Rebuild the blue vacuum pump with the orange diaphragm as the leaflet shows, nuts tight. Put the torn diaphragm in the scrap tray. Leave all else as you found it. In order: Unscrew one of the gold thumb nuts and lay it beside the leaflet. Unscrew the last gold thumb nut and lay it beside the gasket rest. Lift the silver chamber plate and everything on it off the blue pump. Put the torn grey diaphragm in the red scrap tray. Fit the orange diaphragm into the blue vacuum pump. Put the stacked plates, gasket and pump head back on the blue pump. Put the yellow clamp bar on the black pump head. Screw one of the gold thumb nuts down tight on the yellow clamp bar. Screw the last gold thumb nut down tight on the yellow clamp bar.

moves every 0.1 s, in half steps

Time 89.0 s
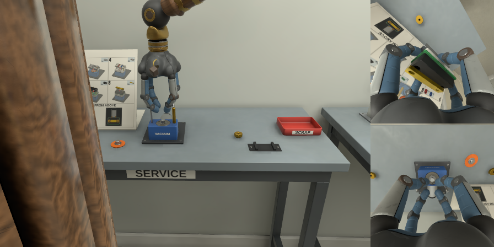C526 R478587467500600500433500574028t500476679i524500678m500524679r477500678e560473420 L390576479500600500495500400038t500531675i551501678m500473674r448501677e314481410

R500548497e491536511
R500538497e489528509 Lm500499501
R500528497t500505500i496500500m500495500r504500500e491522508
R500520497i491500500m500491500
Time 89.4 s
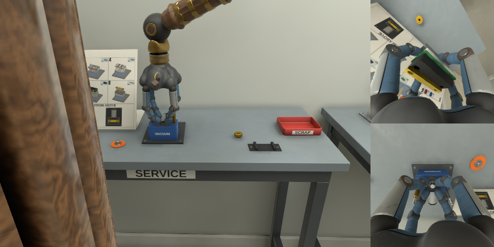C526 R478597467500600500433500574026t500477679i523500679m500523679r477500679e559478422 L390576479500600500495500400039t500531675i551501678m500472675r448501677e314481410

R500512497t500505500i496500500m500495500r504500500 Lt500494498i470502487m500512492r529505489
Rt500505500i495500500m500495500r505500500
Rt500505500i496500500m500497500 Li469503487m500505497r529506489
Rt500501500i499500500m500499500r501500500 Lm500501500
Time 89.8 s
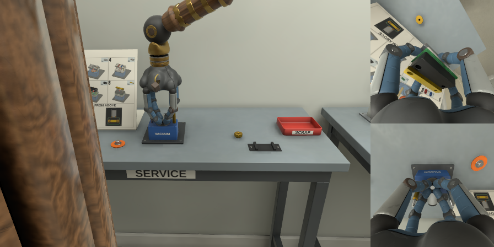C526 R478598467500600500433500574012t500485679i516500679m500516679r483500679e559479422 L390576479500600500495500400036t500532676i551501678m500476672r448501677e314481410

Rt500506496i490500494m500489494r509500494
R500494497t500512491i481500487m501480487r518500488
R500482497t500514491i479500486m501479486r519500487
R500458497t500510494i484500490m501483489r514500492
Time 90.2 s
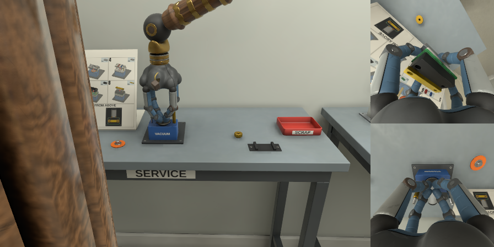C526 R478597467500600500433500574008t500486677i514499677m499514678r487500676e559479421 L390576479500600500495500400036t500532676i551501678m500476673r448501677e314481410

R499432498i483501489m501482489e503466495 Lr529505488
R500416497t500510494i482501489r514500492e503452492
R500412497t500512493i481501488m501480487r516501490e502448490
R513426500t500514491i478501485m501477485r519500488
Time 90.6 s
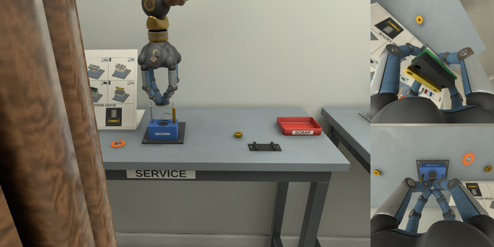C526 R478578467500600501432500574008t500486677i514499677m499514678r487500676e561468419 L390576479500600500495500400036t500532676i551501678m500476673r448501677e314481410

R533454501t500515490i475501483m501475482r521500486
R556482504
R579506506e543508468 Lm500501499r529506489
R596518507500502500500m501474482e545510464
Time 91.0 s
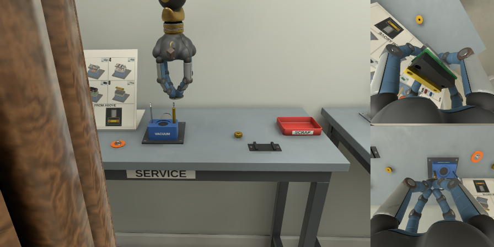C526 R492576469500600500433500574008t500487677i514499677m499514678r487500676e569465412 L390576479500600500495500400037t500532676i551501678m500475673r448501677e314481410

R602520507e545510461
R602520507500502500500e545518461
R600518506e541518462
R602518507e535516464
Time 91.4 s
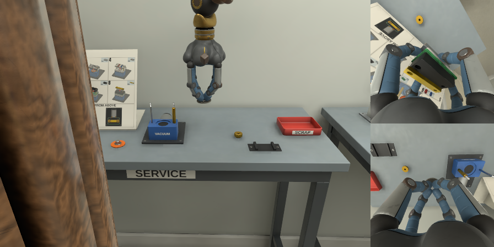C526 R515581471500600500433500575008t500487677i514499677m499514678r487500676e580467402 L390576479500600500495500400037t500532676i551501678m500475673r448502677e314481410

R602520507e531520468
R600518509502502499500e529522470
R599518507e528520468
R600518506502502499500e523520472
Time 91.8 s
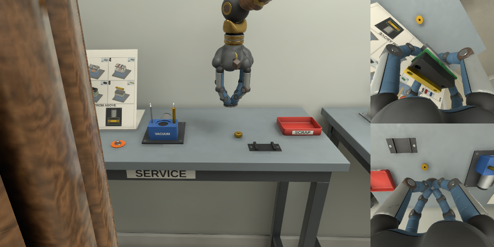C526 R538585473500600500434500575008t500487677i514499677m499514678r487500676e588470393 L390576479500600500495500400037t500532676i551501678m500475673r448502677e314481410

R600518506i475502482r520501487e520520475
R599518507e516522481 Lr529505488
R599518507500502500500e516530481
R599518507e514532483
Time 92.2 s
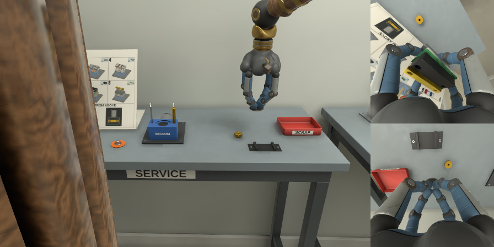C526 R560590475499600500435500576008t500487676i514500677m499514678r487500676e593475386 L390576479500600500495500400037t500532676i551501678m500475673r448501677e314481410

R599518507500502497500e509530489 Li469504487
R600518506e506526492
R600518509502502499500t500514491m502473481e503526497 Lm499501500
R594518508
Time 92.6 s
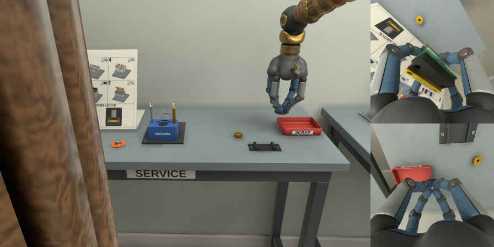C526 R583595478499600499436500577008t500487676i514500677m499514678r487500676e595480382 L390576479500600500495500400037t500532676i551501678m500475673r448501677e314481410

R586516505
R568512502 Lt500494497
R543508500
R518504500
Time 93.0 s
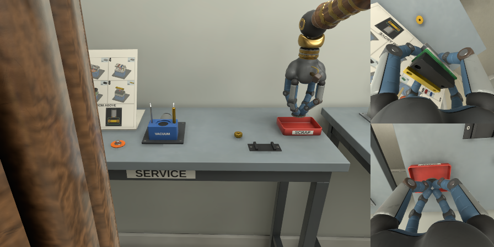C526 R596598478499600500436500577008t500487676i514500677m499514678r487500676e596486381 L390576479500600500495500400037t500532675i551501678m500475673r448501677e314481410

R504500499r519501488e494502511 Lt500494498
R499496498
Lm500501499
hold
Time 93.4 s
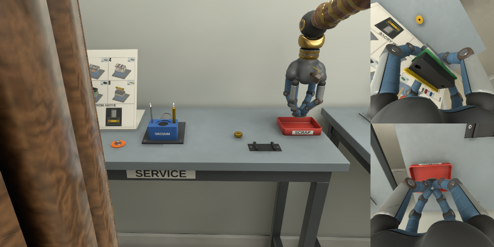C526 R596598479500600500436500577008t500487676i514500677m499514678r487500676e596486382 L390576479500600500495500400038t500532676i551502678m500475673r448502677e314481410

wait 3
R497496497 Lr529506488
hold
R497496497i474503482m503473480 Li469502487
Lm500501500
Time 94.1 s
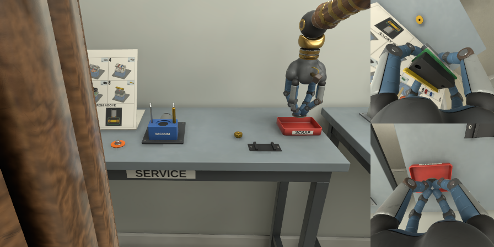C526 R596598479500600500436500577008t500487676i514500677m500514678r487500676e596486382 L390576479500600500495500400038t500532676i551501678m500475673r448502677e314481410

hold
Lr529505489
R499504498500498500500
R502514499500496500500
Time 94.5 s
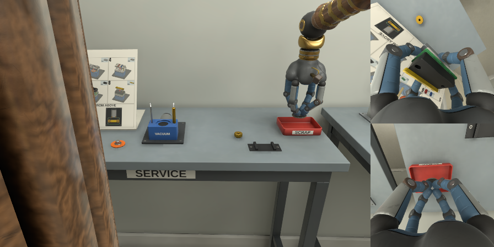C526 R596599479500600500435500576008t500487676i514500677m500514678r487500676e596486382 L390576479500600500495500400038t500532676i551501678m500475673r448502677e314481410

R503526497500492500500e490524516
R503536497502492499500e491526513
R500536497e490528516 Li469503486
R497532497t501510494i480503487m502478486r514500492e491528513
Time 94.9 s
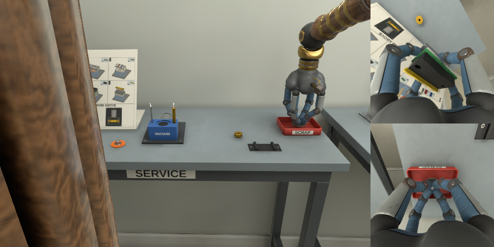C526 R597606479500600500432500574008t500487676i514500677m500514678r487500676e595491383 L390577479500600500495500400038t500532676i551501678m500475673r448502677e314481410

R497522500t500504498i493501496m501492496r505500498e491524513
R497518497t500499500i501500500m500501500r499500500e490520516
R497508497t500499500i501500500
Rt500499499i502500499m500502499r499500499
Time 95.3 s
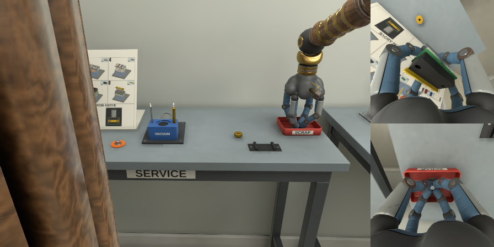C526 R597611479500600500432500574012t500484677i516500678m500516678r485500676e594493384 L390576479500600500495500400038t500532676i551501678m500475673r448502677e314480410

Rt500498499i502500499m500502499r498500499
Rt500496500i504500500m500504500r496500500
Rt500497500
Rt500496501i504500501m500505501r496500502
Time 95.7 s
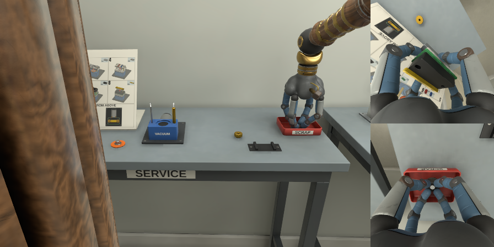C526 R597611479500600500432500574018t500481677i519500677m500519678r482500676e594493384 L390576479500600500495500400038t500532676i551501678m500475673r448502677e314480410

R497494497t500496501i503500501r496500502
R497484497t500497502i503500501m500503501r496500502
R497470497t500498501
R493452495r498500501
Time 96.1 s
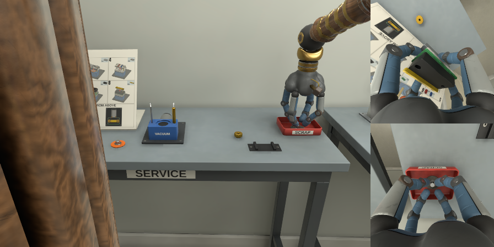C526 R597607479500600500432500574026t500477678i523500678m500523679r478500678e595492383 L390576479500600500495500400038t500532676i551501678m500475673r448502677e314480410

R481444490
R456452483500502500500e503464497 Le505504503
R430470474498504501500e502470499
R410480469e500474500 Le505502503
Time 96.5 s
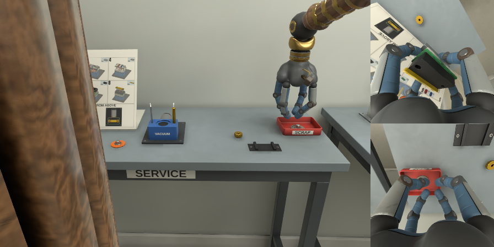C526 R585598475500600500434500575026t500477678i523500678m500523679r477500679e597483380 L390576479500600500495500400038t500532676i551501678m500475673r448502677e314480410

R402484466500502500500e497474505
R398486464500504500500e495476507
R398484464498504501500e494484511 Lm499500500
R399484463498504501500e490484516
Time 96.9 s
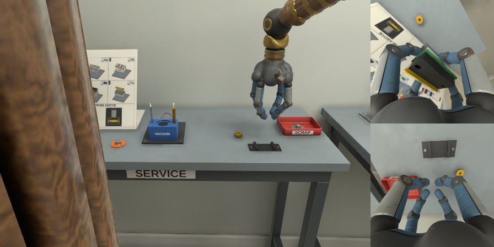C526 R563595467501600500436500577026t500477678i523500678m500523679r477500679e597476380 L390576479500600500495500400038t500532676i551501678m500475673r448502677e314480410

R399486463500504503500e489484518 Lm500501500
R398486464500504503500e487490522
R398484464e484490527 Lr529504489
R398484464498502501500e479490534
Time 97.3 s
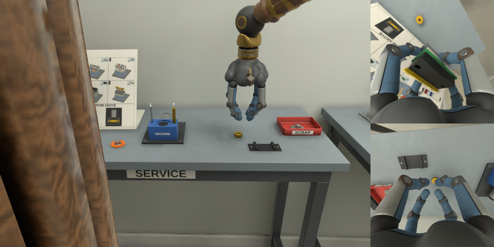C526 R541592460501600501438500578026t500477678i523500678m500523679r477500679e594472383 L390576479500600500495500400038t500532676i551501678m500475674r448502677e314480410

R396486463498504501500e479492534
R396486463498504501500e474500541
R399484463498504501500e473500542
R400484464e470500545
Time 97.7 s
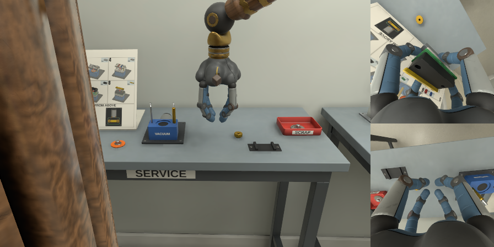C526 R522590453500600500440500580026t500477678i523500678m500523679r477500679e589470391 L390576479500600500495500400038t500532676i551501678m500475674r448502677e314480410

R398486464500504500500e464504550
R398486464500504500500e459506554
R397486467e458506555
R397484476498502501500e447508561
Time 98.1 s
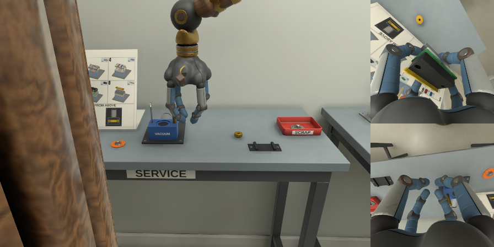C526 R497587445501600500442500581026t500477678i523500678m500523679r477500679e581469401 L390576479500600500495500400038t500532676i551501678m500475674r448502677e314480410

R395486482498504501500e441512564
R393486492500504500500e430514569
R392486501500504500500e424514568
R394486512e423516564
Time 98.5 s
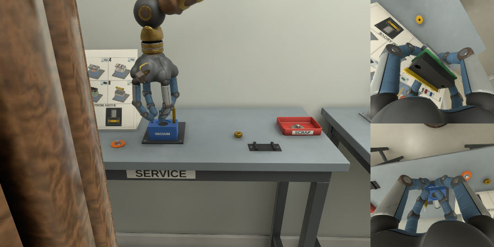C526 R473584445501600500445500583026t500477678i523500678m500523679r477500679e567471416 L390576479500600500495500400038t500532676i551501678m500475674r448502677e314480410

R398486522501502502500e419518559 Lm500500499
R399488530501504502500e414516556
R400494534e413518552 L500496497
R408512532500504500500e416530546
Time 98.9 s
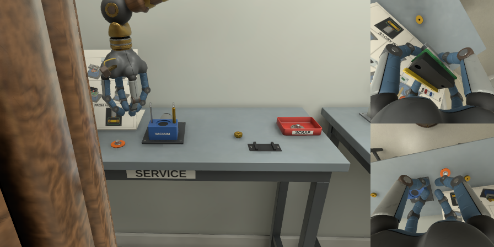C526 R451583452501600500447500585026t500477678i523500678m500523679r477500679e548474428 L390576479500600500495500400038t500532676i551501678m500474673r448502677e314481410

R421534528e422540538
R446558520501504502500
R468570512
R488556505
